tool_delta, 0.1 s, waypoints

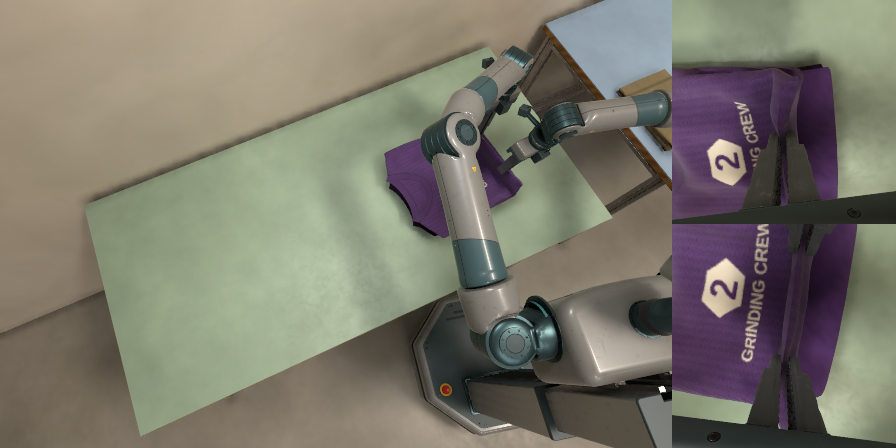R 470 1103 560, -19 98 2, 87 15 47, 8. L 404 1101 683, -8 98 -15, 87 15 48, 7. Base. Camera 1234, -3 94 33, 100 3 0

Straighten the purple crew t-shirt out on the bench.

R505450462498498500499 L497450463499499499501 B500499500
